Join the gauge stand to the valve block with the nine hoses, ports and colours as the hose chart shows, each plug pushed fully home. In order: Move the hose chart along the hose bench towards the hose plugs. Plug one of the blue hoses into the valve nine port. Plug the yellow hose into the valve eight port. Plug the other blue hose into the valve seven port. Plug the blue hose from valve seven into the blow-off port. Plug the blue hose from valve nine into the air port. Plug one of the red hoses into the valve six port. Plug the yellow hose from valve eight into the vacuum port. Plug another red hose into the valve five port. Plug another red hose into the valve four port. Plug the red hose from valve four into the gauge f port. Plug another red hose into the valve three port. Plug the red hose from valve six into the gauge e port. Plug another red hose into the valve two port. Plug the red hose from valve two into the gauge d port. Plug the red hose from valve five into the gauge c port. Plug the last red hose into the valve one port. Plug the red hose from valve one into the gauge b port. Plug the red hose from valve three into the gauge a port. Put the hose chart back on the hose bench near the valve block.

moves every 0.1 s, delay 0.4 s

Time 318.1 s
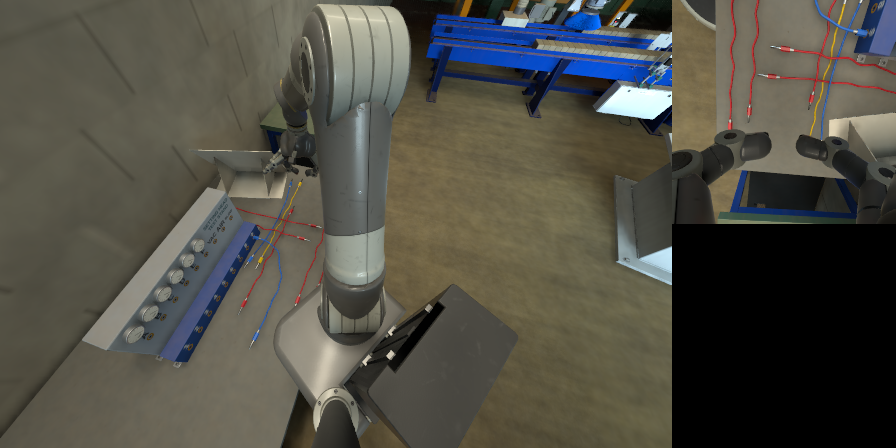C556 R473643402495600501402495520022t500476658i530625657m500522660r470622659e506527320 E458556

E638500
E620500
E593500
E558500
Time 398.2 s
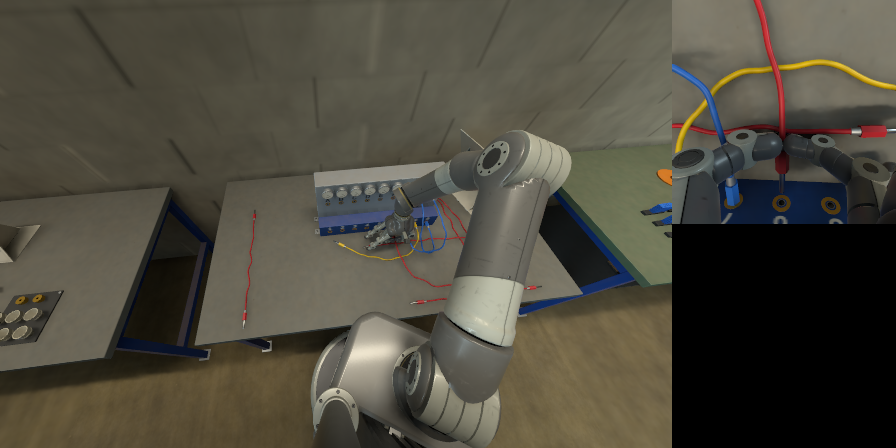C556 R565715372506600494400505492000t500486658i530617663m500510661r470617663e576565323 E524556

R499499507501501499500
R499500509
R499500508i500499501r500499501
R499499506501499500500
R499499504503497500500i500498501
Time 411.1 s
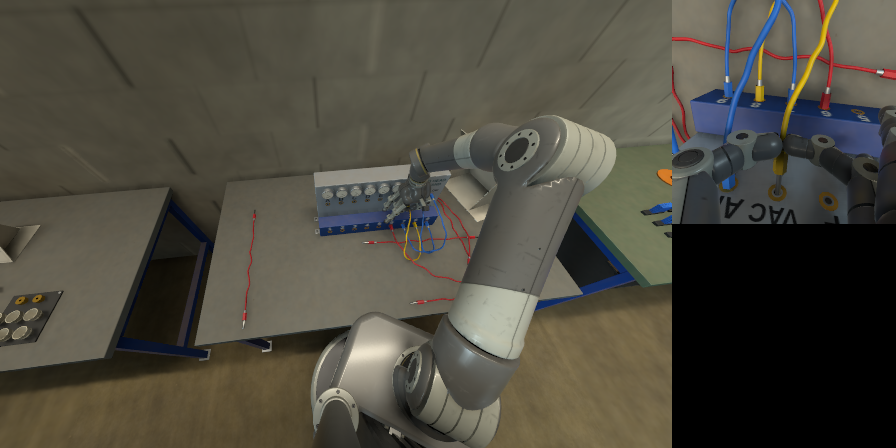C556 R577686393511599506402512485000t500486658i530603673m500509660r470594676e576553314 E524556

R499499506508494502500t500509495i500497501m500489494
R499500510t500510494i500497501m500487493
R498500513t500511493i500497501m500486492
R497499517t500512492i500497501m500484491
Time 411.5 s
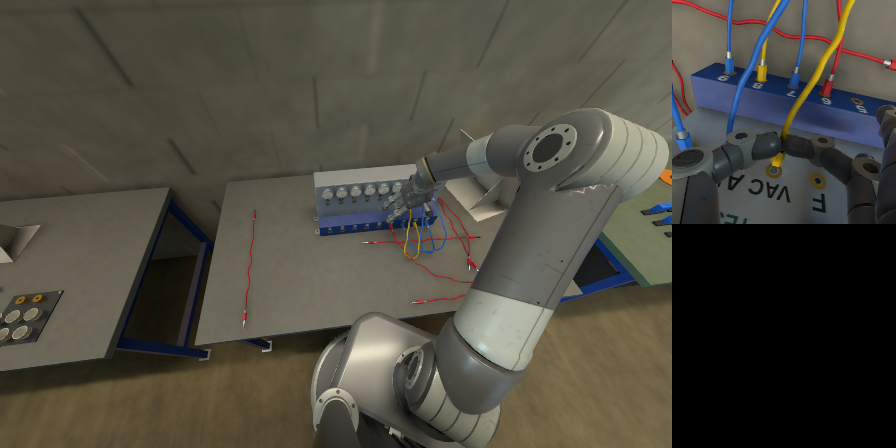C556 R576683394506596527404513475001t500485659i530601674m500509660r470594676e578547306 E524556

R497499517i500497501
R496497519
R496497519
R497498513
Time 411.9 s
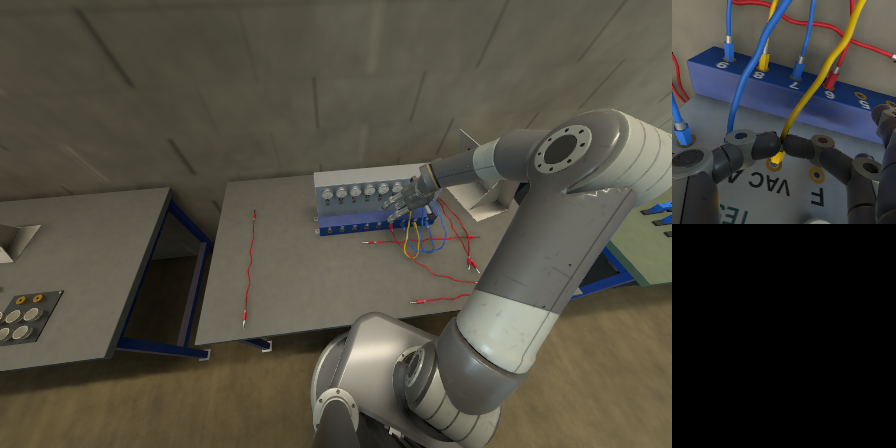C556 R576683397503594534405514471001t500484660i530597675m500509660r470594676e579547305 E524556

hold
R498497507
R499498503
R499498502
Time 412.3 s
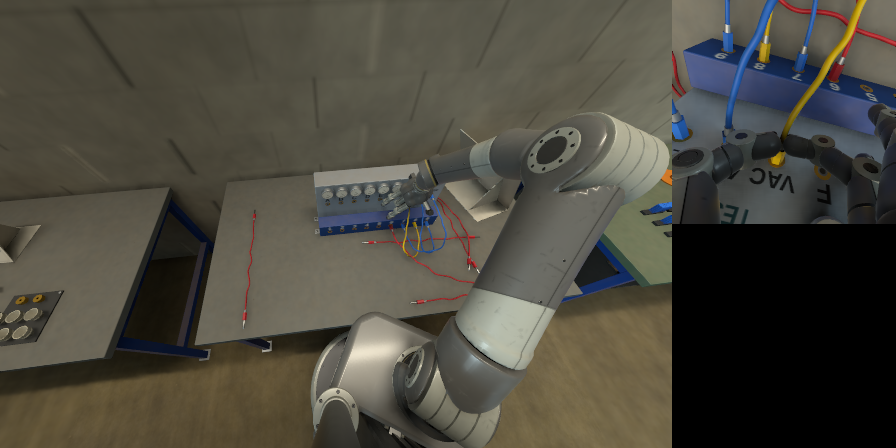C556 R576683400503594533405513472001t500485659i530594676m500509660r470594676e580549307 E524556

hold
hold
R498499503t500510493i500503499m500486492r500503499
Rt500505496i500514493m500495496r500513493
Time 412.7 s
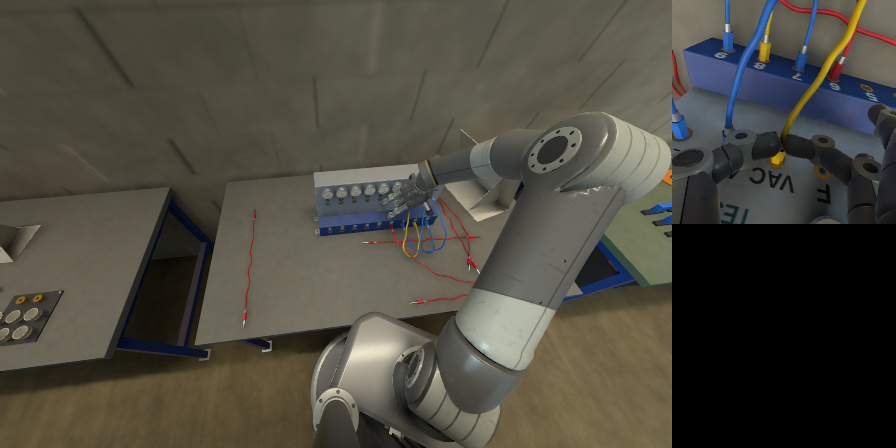C556 R576683400503594534405513472001t500485659i530594676m500509660r470594676e580548307 E524556

Rt500498498i500519489m500504499r500525485
Rt500496498i500521487m500508500
Ri500518487m500509501r500515490
Rt500496499i500512491m500506501r500510492
Ri500507494
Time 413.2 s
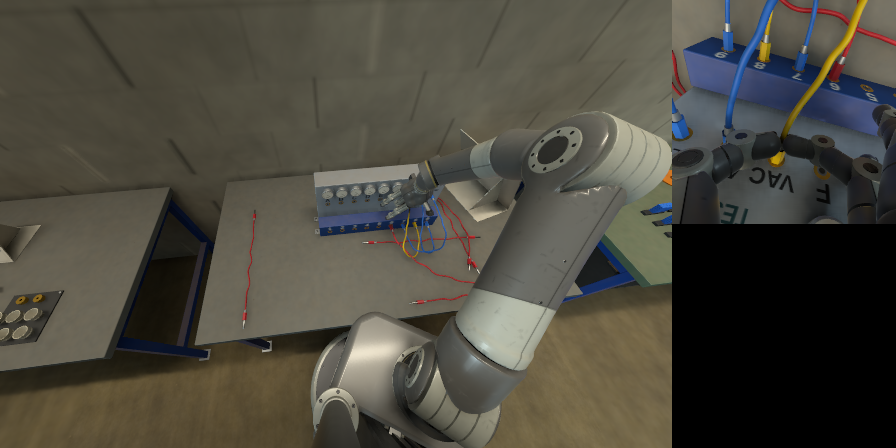C556 R576683400503594534405514472001t500484659i530602673m500509660r470601673e580548307 E524556

hold
R500498502t500498501
R500495501
R500493498t500499501
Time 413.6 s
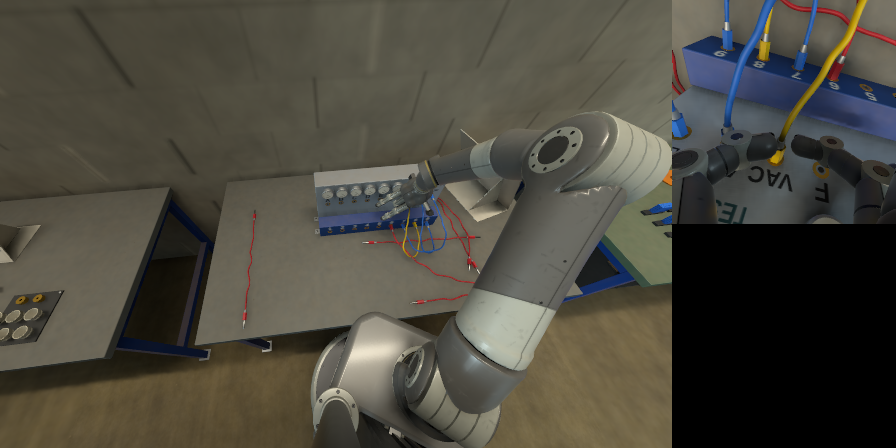C556 R575683400503594534405514471013t500481657i530622659m500517660r470622659e580548307 E524556

R500490495t500501500
R502487491499503500500t500501500
R505487484499509501500
R508485478499514501500t500496500m500505500
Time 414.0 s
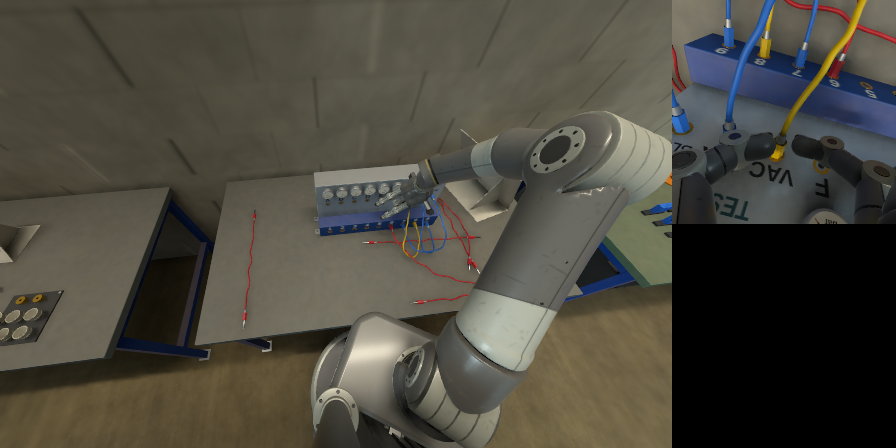C556 R575682400503594534405514471014t500480657i530624657m500518660r470624657e580548306 E524556

R509482474498518501500
R511479472498523501500m500504500
R513478469498527502500
R515479469498530502500
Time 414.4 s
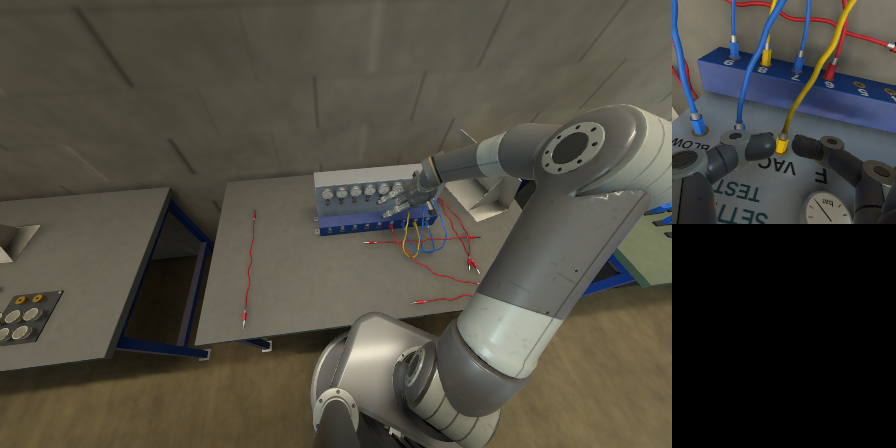C556 R577676394505594533403513480014t500480657i530624657m500518660r470624657e578543301 E524556

R516483471498531502500
R517488476498532502500
R518493479498532502500
R519497481498532502500
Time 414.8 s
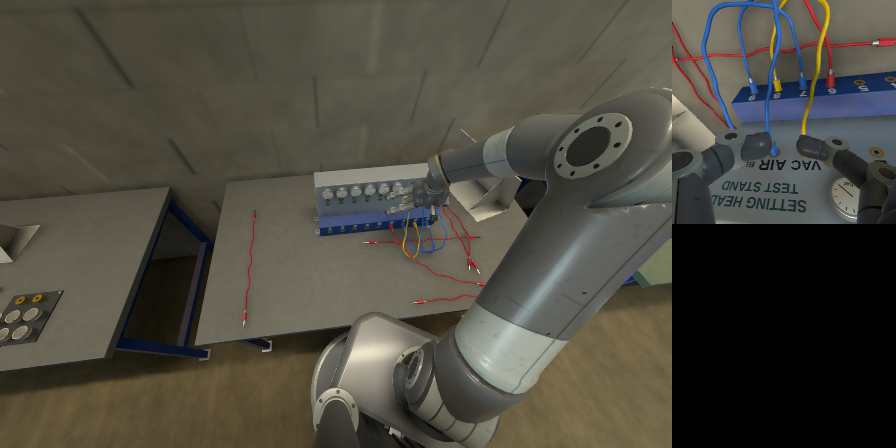C556 R582667381514595528402510516022t500476658i530624657m500522660r470624657e570534292 E524556

R519500483498532502500
R520503486499532502500
R521505488499532502500
R521507488499532503500
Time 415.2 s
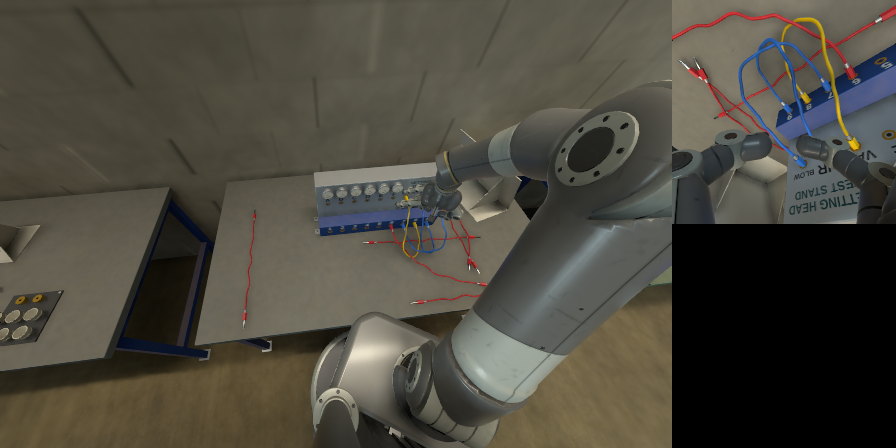C556 R590662371522596517421507560022t500476658i530624657m500522660r470624657e564530286 E524556

R521509489500532503500
R521510490501531502500
R521512490501531502500
R521514490501531502500
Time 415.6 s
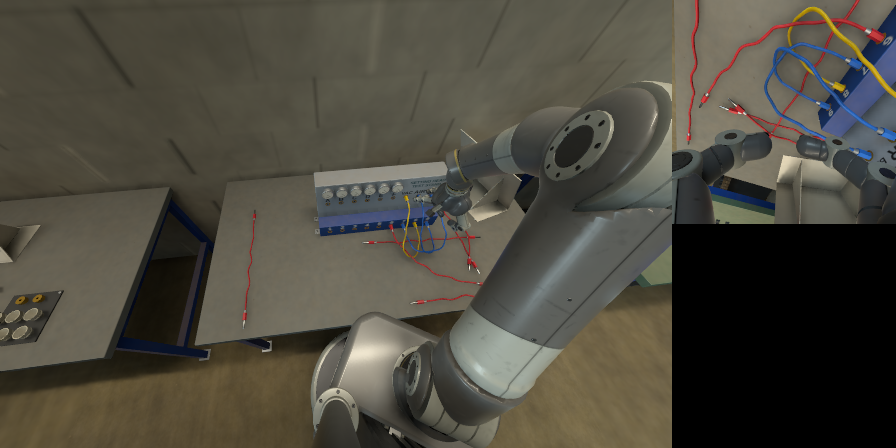C556 R599664364523597504459506591023t500476658i530624657m500522660r470624657e564531289 E524556

R521516491502531501500
R521518492503531500500
R522521493503531501500
R523522494503531501500
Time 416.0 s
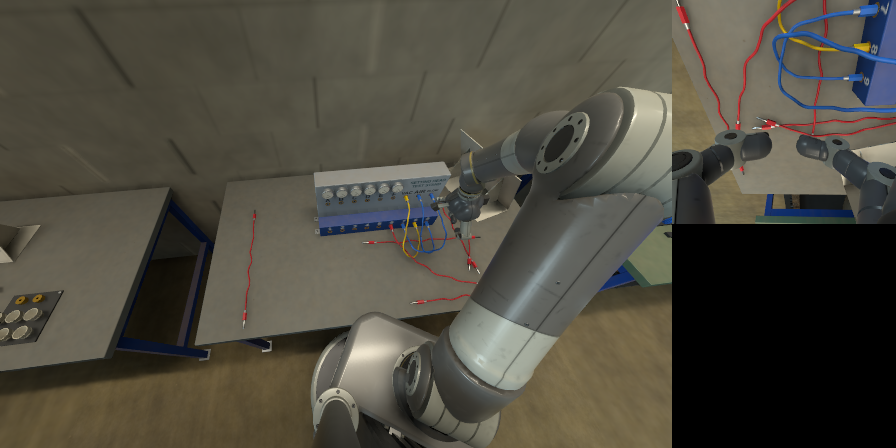C556 R608669359519598495507504600022t500476658i530624657m500522660r470624657e567534294 E524556

R524523495504531501500
R523522495505531502500
R522522496505530502500
R523522497505530501500
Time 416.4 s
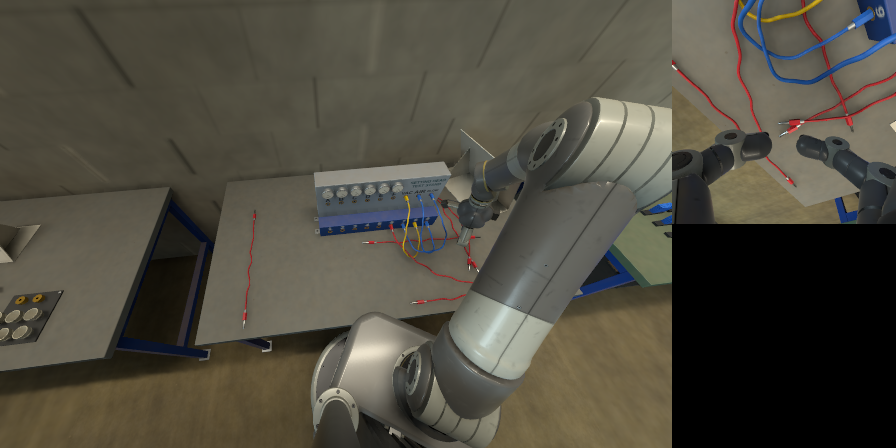C556 R618678356514599490553501584022t500476658i530624657m500522660r470624657e572540300 E524556

R522522499506531500500
R521522498505531500500
R520521499505530499500
R519521500504529499500
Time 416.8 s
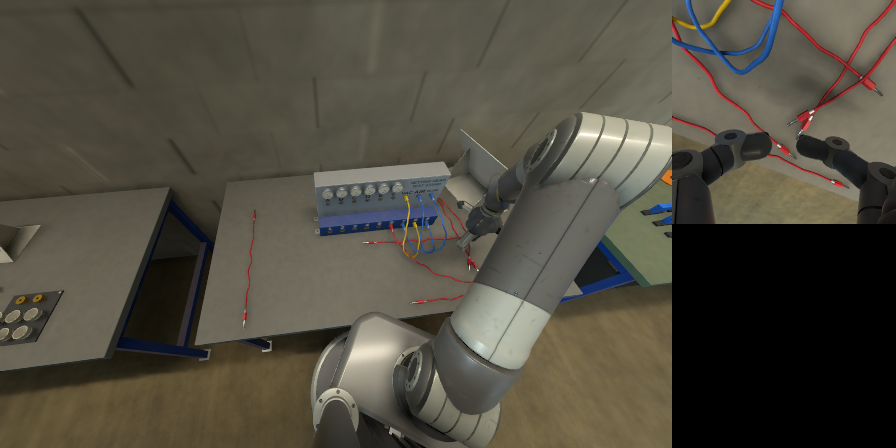C556 R628688354507599491587498550023t500476658i530624657m500522660r470624657e579547306 E524556

R516519501504526499500
R513516500503521499500
R510512501502517498500
R507509501501512498500
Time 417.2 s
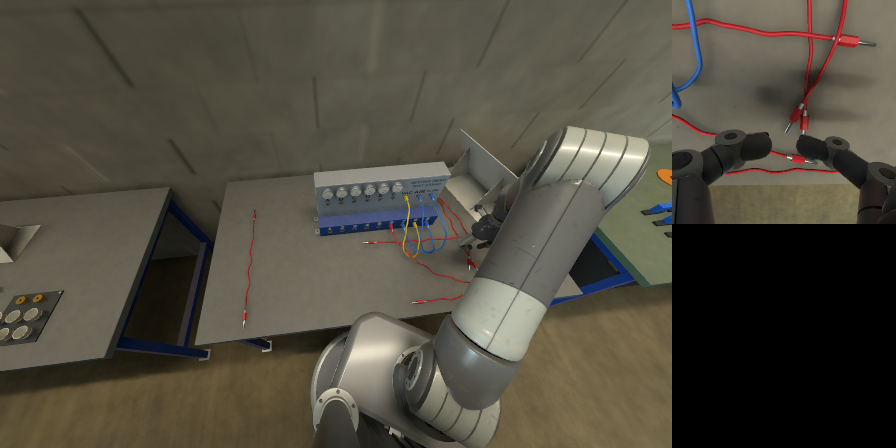C556 R637698354504600496600496504023t500476658i530624657m500522660r470624657e584555310 E524556

R505506501501508499500
R503503500501505500500
hold
R500500500
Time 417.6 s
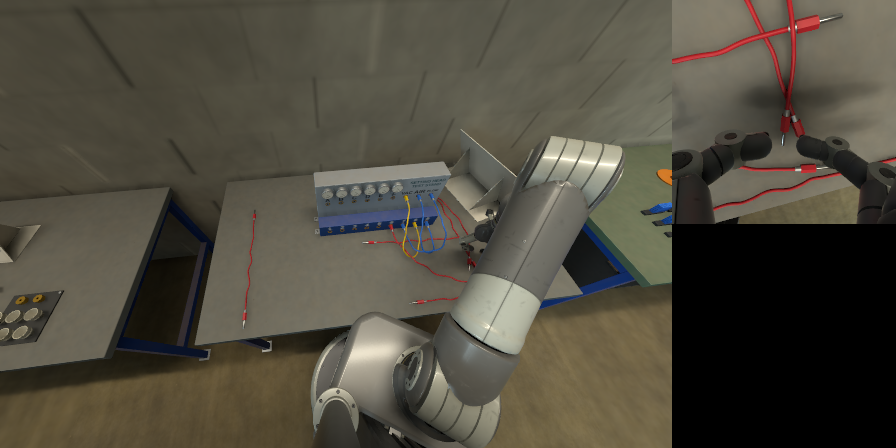C556 R642704354505600497596495473023t500476658i530624657m500522660r470624657e587561315 E524556

hold
hold
R502496504
R503493510
R506492517500501500500
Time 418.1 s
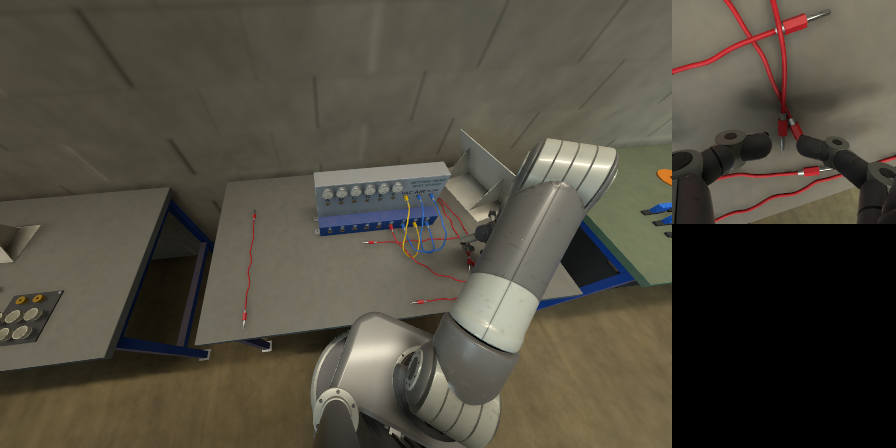C556 R644705354505600498594495467022t500476658i530624657m500522660r470624657e588563316 E524556

R508495522
R507501521
R506506517
R504507510500499500500
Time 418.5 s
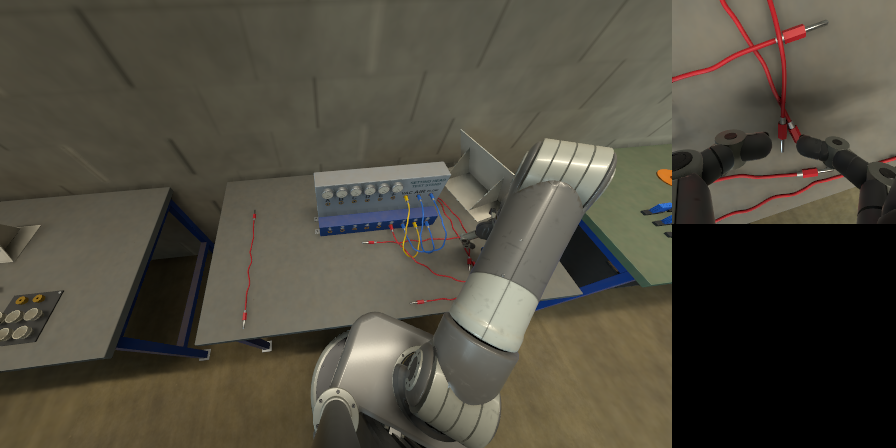C556 R645703357505600498594495467022t500476658i530624657m500522660r470624657e588563316 E524556

R502506506
hold
hold
hold
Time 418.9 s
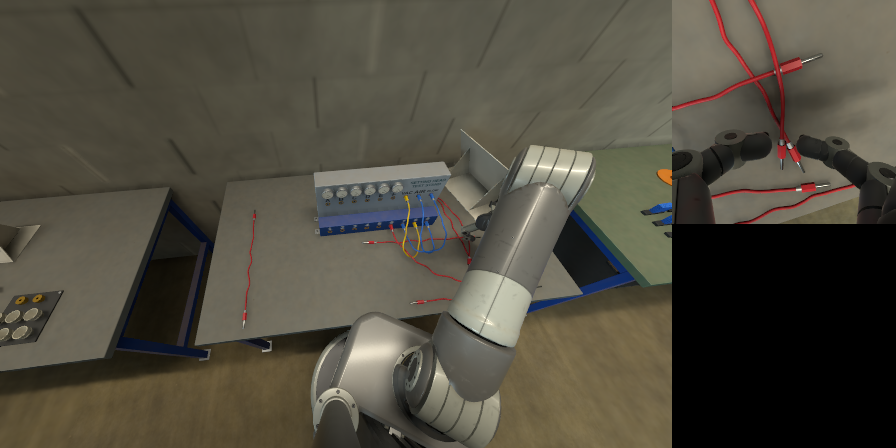C556 R648704365505600498594495466022t500476658i530624657m500522660r470624657e588568319 E524556

R500500500
R500501500t500503500m500496500
R501506500t500504499i500499501m500495498r500499501
R501511500t500503500i500501500m500497500r500501500
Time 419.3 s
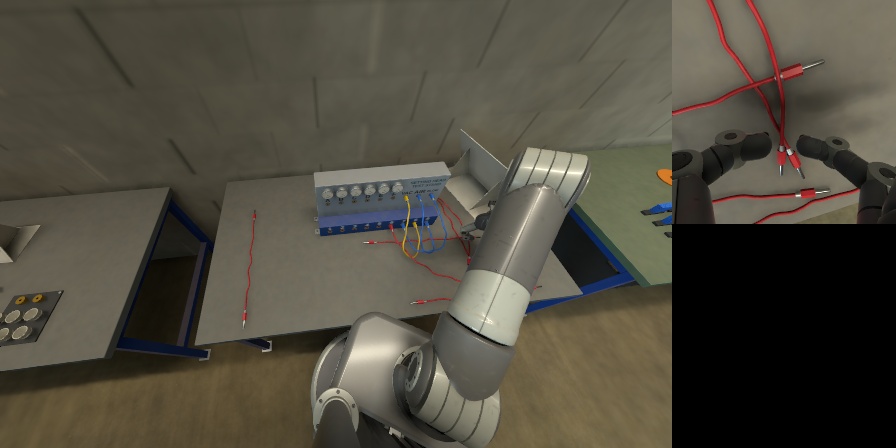C556 R648705367505600498594495467022t500476658i530624657m500522660r470624657e589570320 E524556

R501517501501500499500t500504499i500498501m500496498r500498502
R501521501t500507497i500494505m500490495r500493506
R501522500t500499500i500499500m500498500r500499501
R501522500t500498501i500503497m500503502r500505496
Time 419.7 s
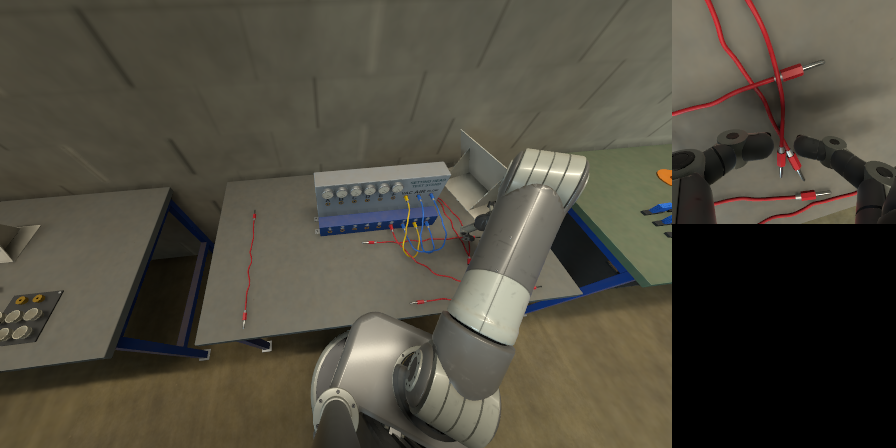C556 R648707367505600498594495467017t500479657i530624657m500519659r470624657e589571321 E524556

R501519500i500508493r500505496
R501515500r500504496
R500510500r500502498
R500507500
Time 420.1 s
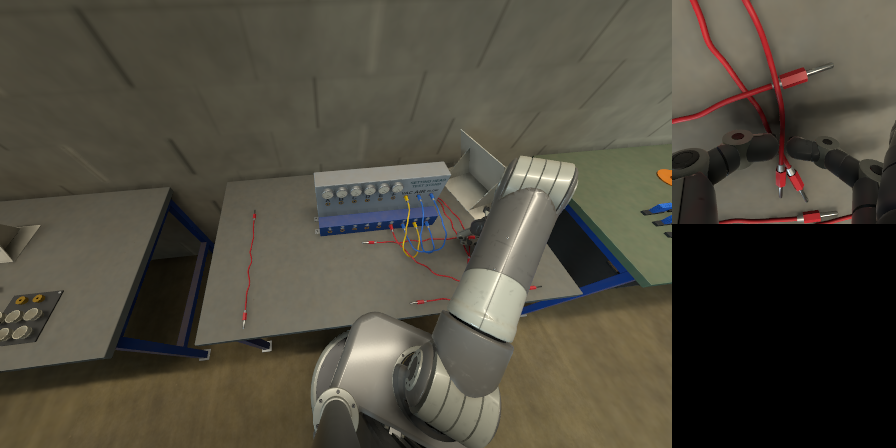C556 R649716367505600499594495467008t500482656i530617663m500513657r470619662e591577323 E524556

Rt500504502m500496501
Rt500503502
R501504499t500499502m500495500
Rt500496502m500494500
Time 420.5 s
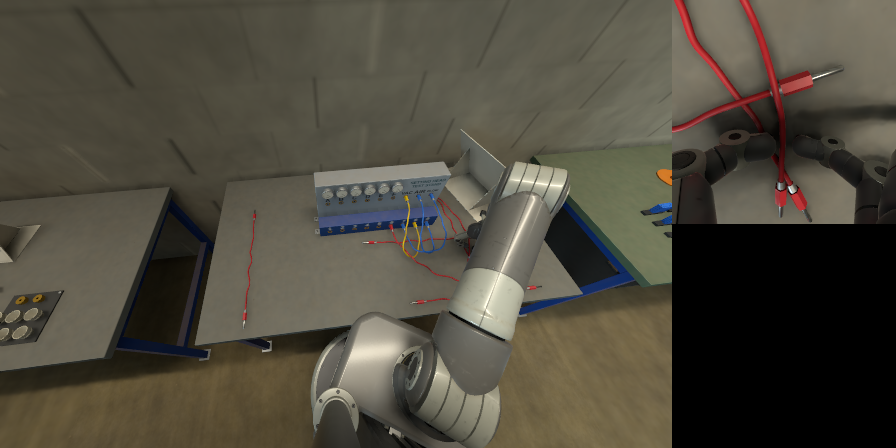C556 R649722367505600499594495467014t500480656i530622660m500518660r470624657e593581324 E524556

Rt500496502m500495500
Rm500495500
Rm500495500
Rm500495500
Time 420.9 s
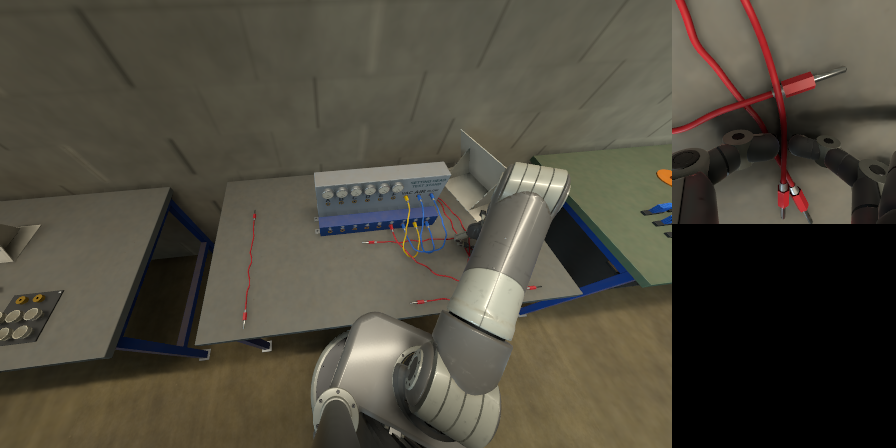C556 R649722367505600499594495467008t500483656i530622659m500514660r470625657e593581324 E524556

Rm500495500
Rt500502501i500502498m500494496r500499501
R500504499t500511497i500499501m500482487r500494505
Rt500519491i500495504m500471476r500493506
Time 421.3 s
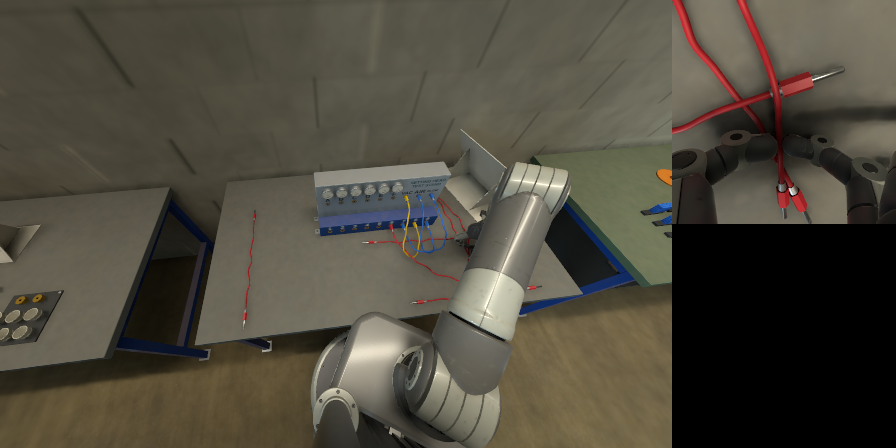C556 R649722367505600499594495467003t500482655i530622659m500508660r470625657e593581324 E524556

Rt500520490i500492506m500468473r500493506
R502500498t500519490i500491507r500492506
R502497498t500519490i500492506r500492506
R501493499i500492505m500468473r500492506
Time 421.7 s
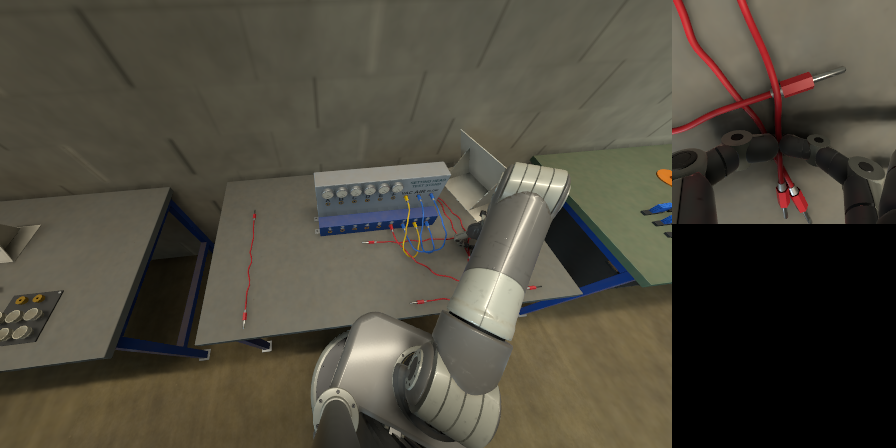C556 R649722367505600499594495467000t500483655i530621660m500505660r470622659e593582324 E524556

R500488500t500519489i500494504m500467472r500492505
R499485500i500495503r500492505
R499486500t500520488i500494503m500466470
R500489500i500495503r500494503
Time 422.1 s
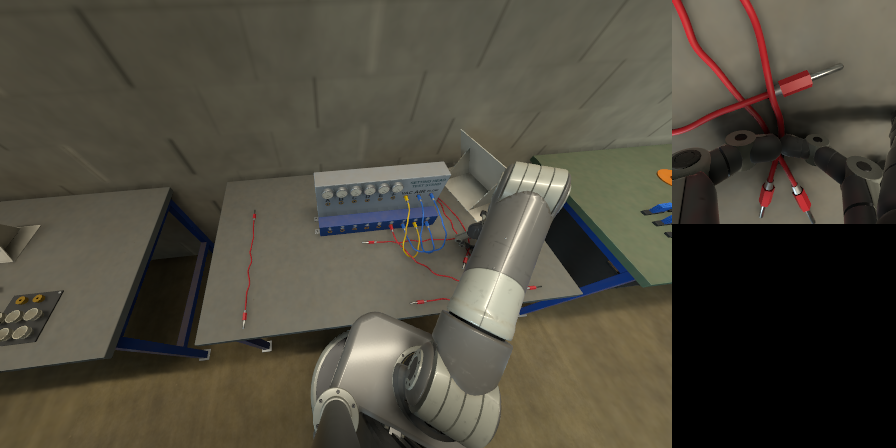C556 R649721367505600499594495467000t500486655i530611668m500505660r470613667e593581324 E524556

R500493500i500496502r500495503
R500496500i500496502r500495502
Rt500520487r500496502
Ri500497501
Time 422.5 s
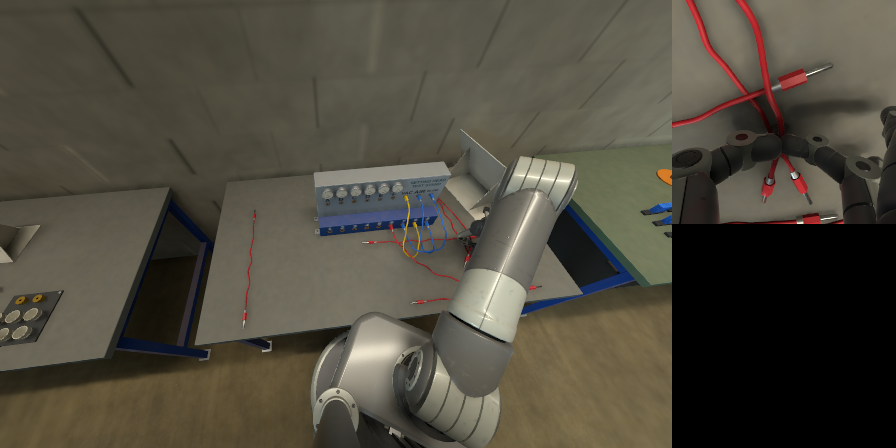C556 R649715367506600499594494467000t500486656i530603672m500505661r470604672e591577323 E524556

Ri500497501r500496501
R501500500500499500500t500519488i500497501m500467471
R503496499500498500500t500516491i500495502m500471477r500496502
R505491498500497500500t500513493i500494502m500476481r500495502
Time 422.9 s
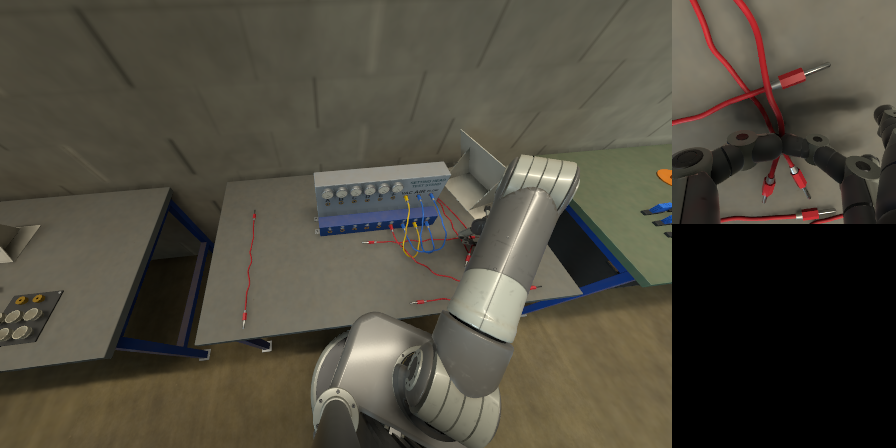C556 R649714367506600499594494467000t500487656i530599675m500505662r470598675e591576322 E524556

R508487496500495500500t500510495i500494502m500480486r500495502
R512485494500492500500t500507497i500497501m500485490r500497501
R518485492500490500500t500506498i500501500m500487491r500501500
R522488490500488501500t500505498m500488492r500502499
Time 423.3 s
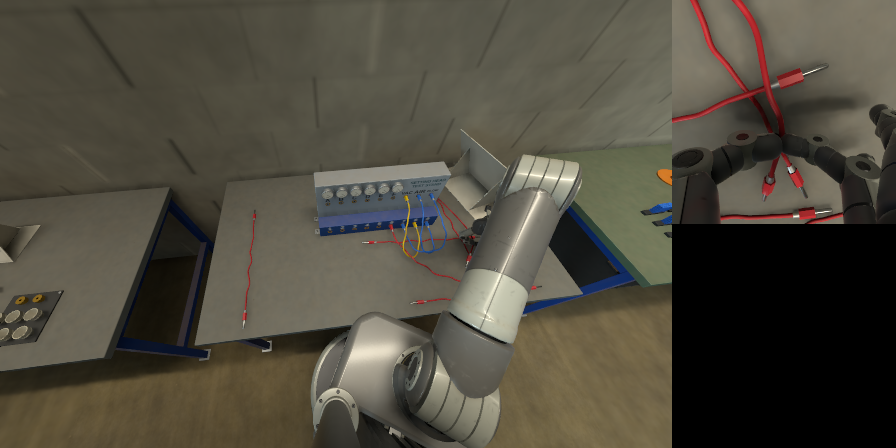C556 R650713367506600499595494469000t500486657i530595676m500505662r470594676e591575322 E524556

R525496489500487501500t500504498i500502499m500489492r500503499
R526505490500487500500i500502499m500490493
R524514494500489500500t500504498
R521520498500490500500t500504498m500491493
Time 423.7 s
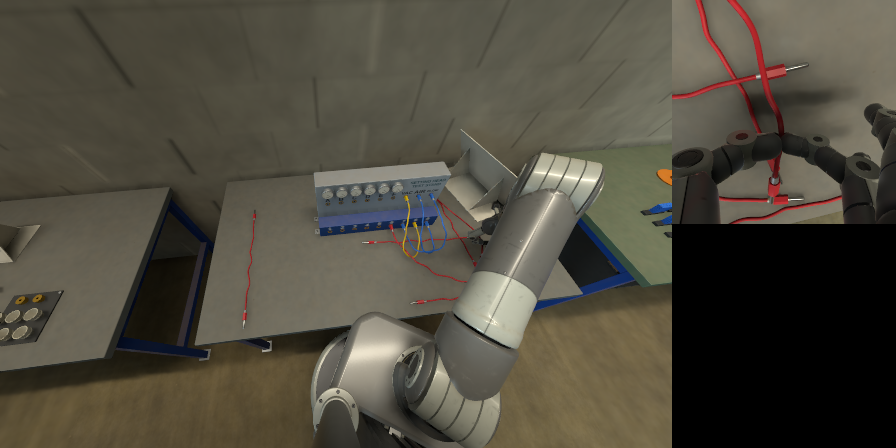C556 R656706364506600500598494482000t500486658i530592677m500506663r470592677e594572318 E524556

R516523502500492500500
R512522503500495500500i500501500r500501499
R508518504500497499500i500502499m500491494r500502499
R505513504500497499500t500503498i500503499r500503499
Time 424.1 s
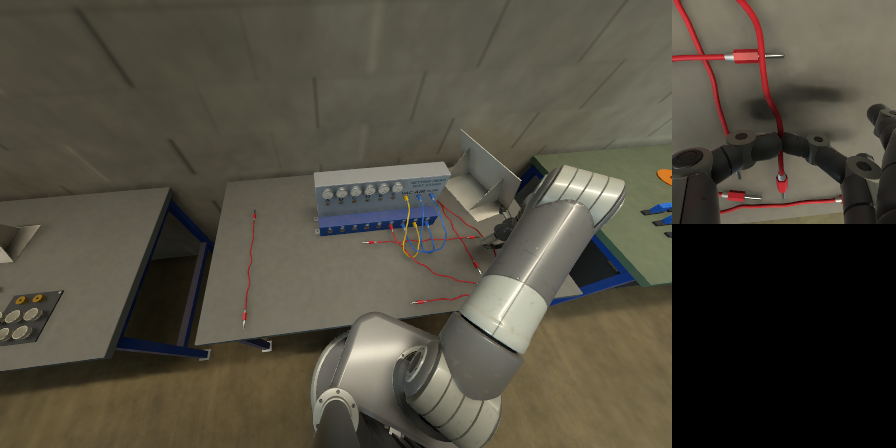C556 R667710360505600501600495500000t500485658i530594676m500506663r470594677e603575314 E524556

R504509503r500503499
R503507502i500503499r500502499
Rr500501499
Rr500501499
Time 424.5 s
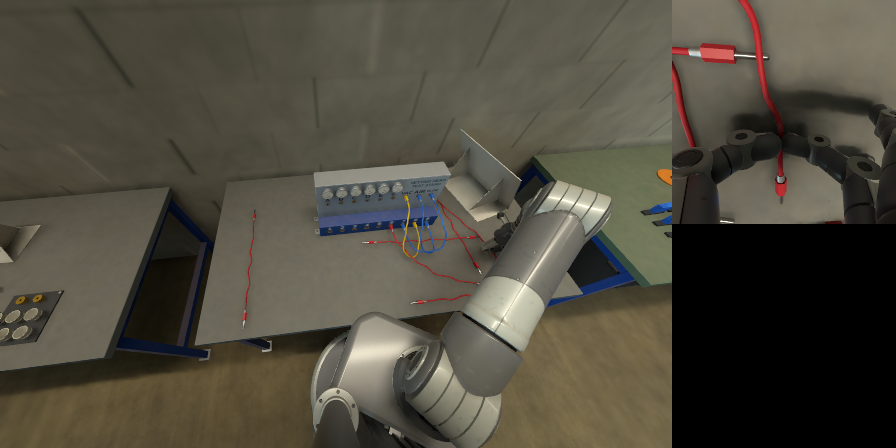C556 R672719362505600500600495508000t500485658i530595676m500506663r470595676e608586315 E524556

hold
Ri500501499r500501500
Rr500501500
Rt500499499i500506497m500498496r500507497
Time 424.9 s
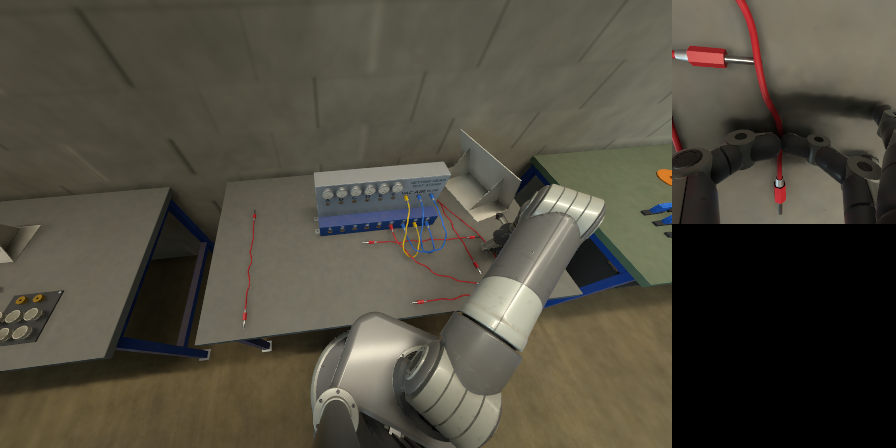C556 R673721363506600501599494509000t500485658i530599675m500506663r470598674e609589315 E524556

Rt500492500i500514492m500511497r500514492
Rt500487501i500520487m500519497r500514492
Rt500488501m500519499r500519486
Ri500513490r500512491
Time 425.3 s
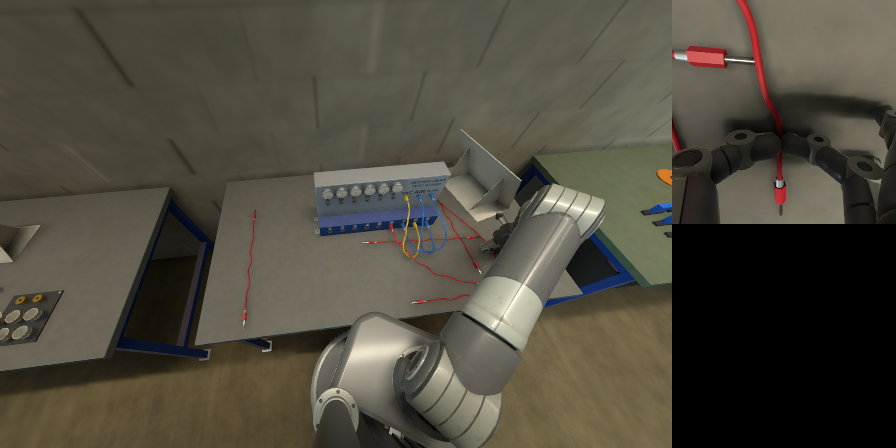C556 R673721363506600501599494509000t500485658i530600674m500506663r470600674e609588315 E524556

R500500500500499500500
Rr500504496
Ri500501499
hold
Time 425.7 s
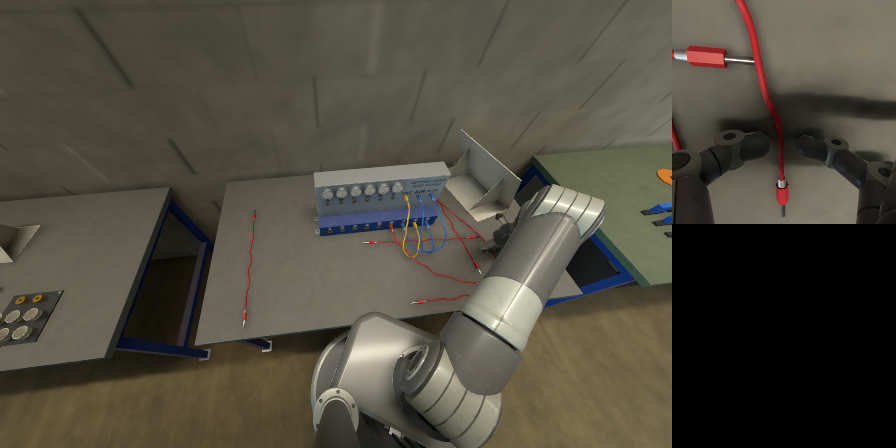C556 R673721363505600500599495509026t500474658i530619662m500523660r470619662e609589315 E524556

hold
R500498500
R500495500
R500489500
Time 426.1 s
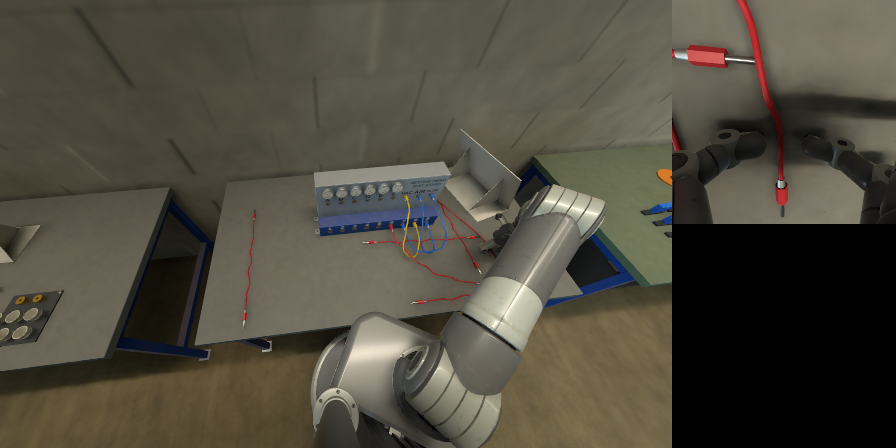C556 R673721363505600501599495510032t500471658i530624657m500527660r470624657e609589315 E524556

R499484500
R500477500
R500474500t500505499m500496500
R500476500t500502499i500499501m500498499r500499501
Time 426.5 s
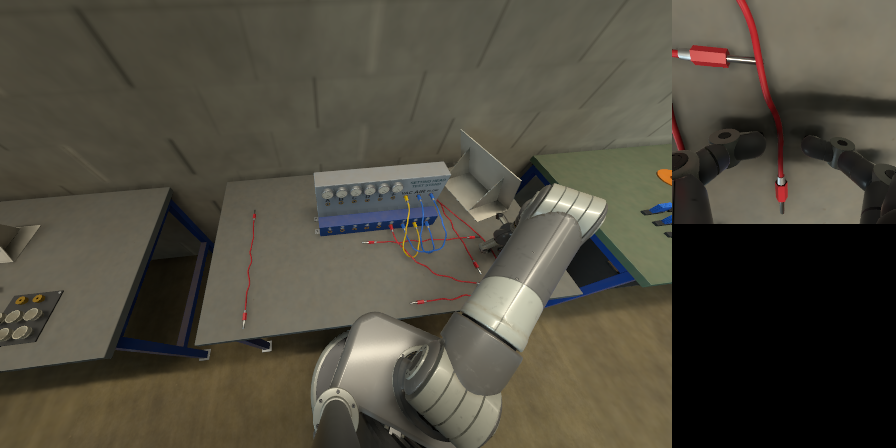C556 R673720362505600500599495510033t500471658i530624657m500527660r470625657e609588315 E524556

R500481500t500504498i500495504m500495498r500494505
R500489500t500499500i500500499m500499500r500500501
Rt500501500i500498501m500497500r500498502
Rt500501501i500504497m500499502r500503497
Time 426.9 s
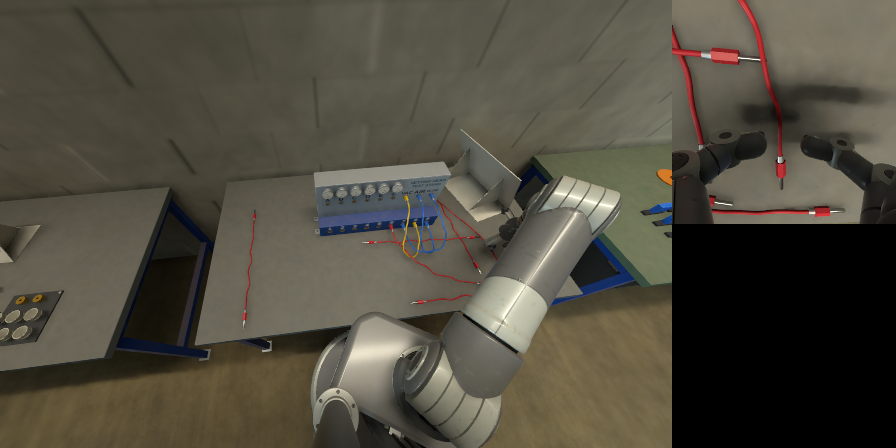C556 R673710363506600501599494510029t500472658i530624657m500525660r470625657e607582314 E524556

Rt500501500i500502499m500499500r500501499
R499499500t500502500i500502499m500500501r500502498
R495494504500497500500t500502499i500499501m500497499r500500501
R489488508499494500500t500501500i500500499m500500501r500501499
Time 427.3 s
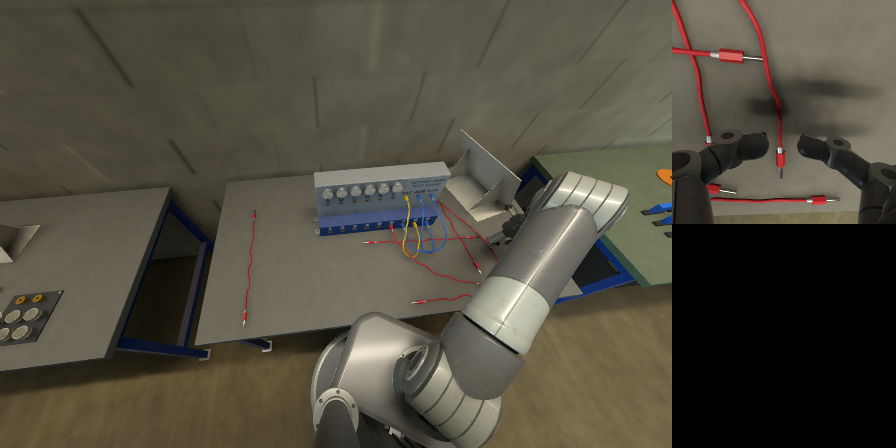C556 R673706363505600501599495510026t500473658i530622659m500522659r470623659e606578313 E524556

R481482513498491500500t500501500i500500499
R476477517498488500500i500501499m500501500
R470470522498484499500
R466466524497481499500
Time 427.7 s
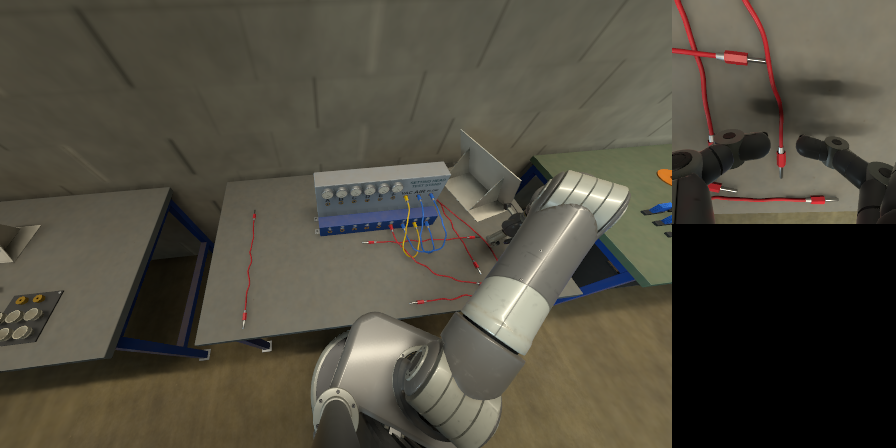C556 R671704364505600501599495513022t500475658i530624657m500521660r470624657e605578313 E524556

R464463525497481499500
R464463525497481499500
R464463524497480499500
R463464524497480499500
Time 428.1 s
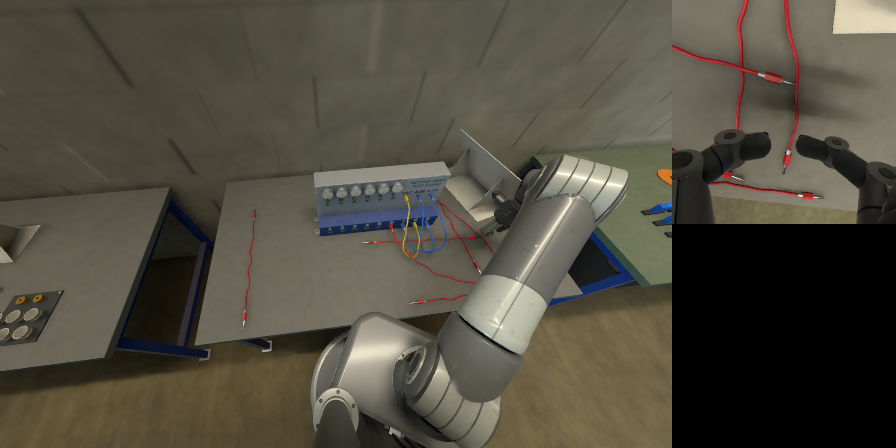C556 R659693372507600499594494534023t500476658i530625656m500522660r470624657e598570314 E524556

R463464524498480499500
R463465524498480500500
R462466523498480500500
R461469523499480499500
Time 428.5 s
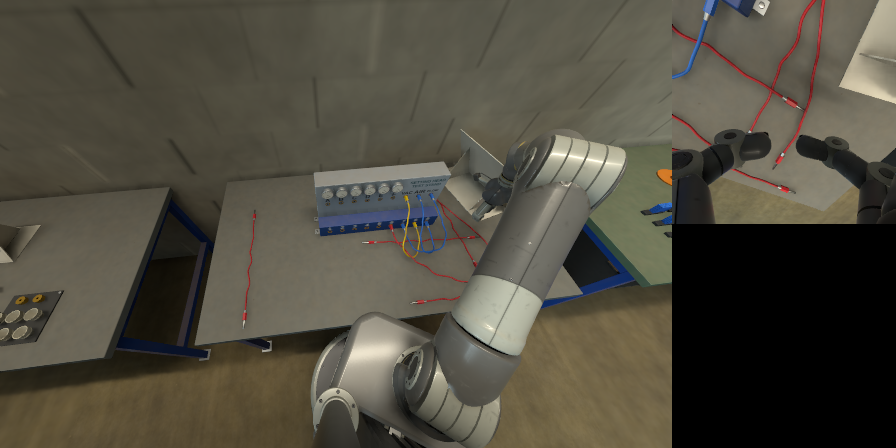C556 R644676383509600498579494561023t500476658i530625657m500522660r470625657e587561314 E524556

R459470524500479499500
R457473523499479500500
R456478522499478500500
R454484522499477499500
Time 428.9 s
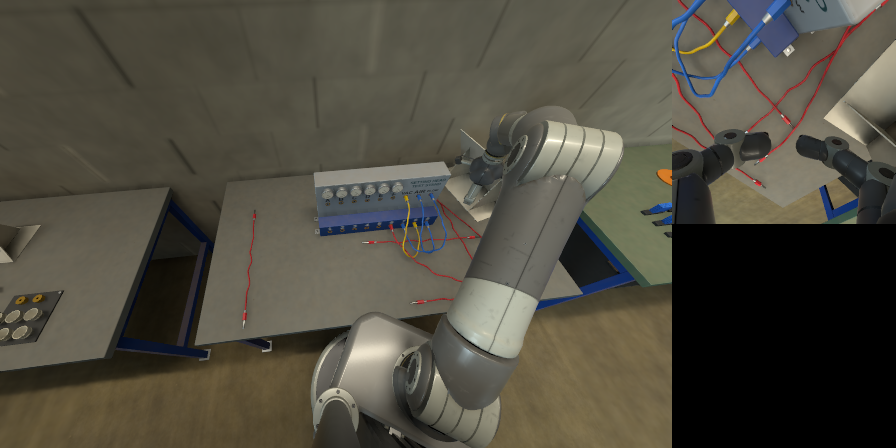C556 R627661393511599499556495582023t500476658i530625657m500522660r470625657e578554313 E524556

R452487521500477499500
R451492520500477500500
R450496519500477500500
R450499519500477499500
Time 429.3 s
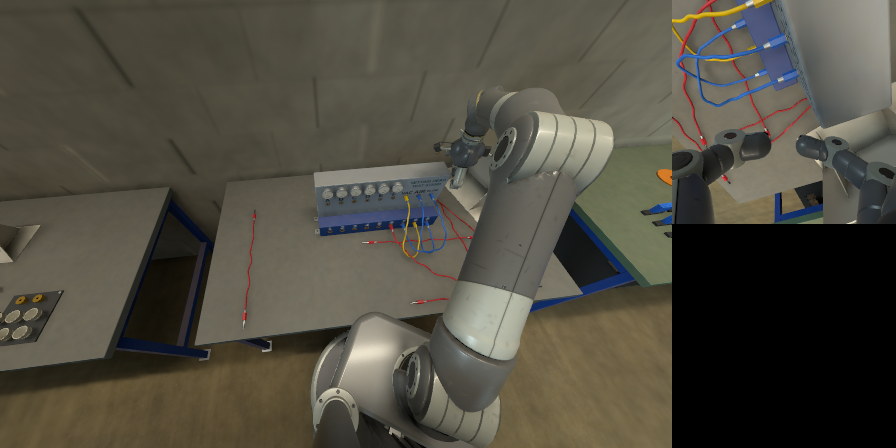C556 R608650403512599502525495597023t500476658i530625657m500522660r470625657e571551313 E524556

R450500519500477499500
R449500518500477500500
R450501517501477500500
R451501516501477500500
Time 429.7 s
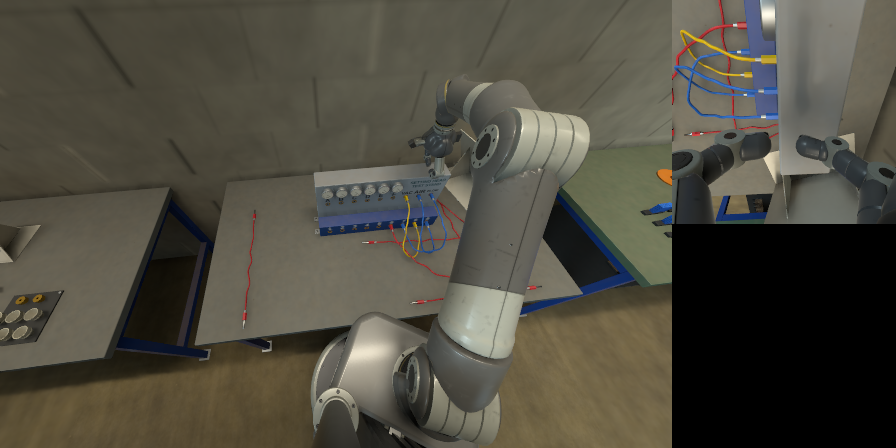C556 R586647412512599506489495599023t500476658i530625657m500522660r470625657e564550314 E524556

R449500516500476500500
R450498516501477500500
R456498514501479500500
R461498512501482500500
